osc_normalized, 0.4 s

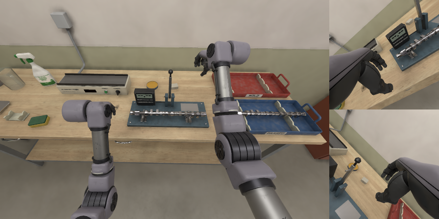R 809 -184 316, 26 8 -96, 92 29 28, 46, tips 15 16 124, 23 77 125, 5 77 125, -13 77 122, -35 78 109. L 606 262 169, 0 0 -100, -100 0 0, 50, tips 15 -14 124, 23 -79 125, 5 -79 125, -14 -80 121, -35 -80 110. Base. Head 0 51. Camera 235 -3 700, 63 0 -78, 0 -100 0

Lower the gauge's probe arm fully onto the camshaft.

[0.000, 0.000, 0.000, 0.000, 0.000, 0.000, 0.04, 0.000, 0.000, 0.000, 0.000, 0.000, 0.000, 0.000, 0.000, 0.000, 0.000, 0.000, 0.000, 0.000, 0.000, 0.000, 0.000, 0.000, 0.000, 0.000, 0.000, 0.000, -0.04, 0.000, 0.000, 0.000, 0.000, 0.000, 0.000, 0.000, 0.000, 0.000, 0.000, 0.000, 0.000, 0.000, 0.000, 0.000, 0.141, 0.296, 0.174, 0.000, 0.000]
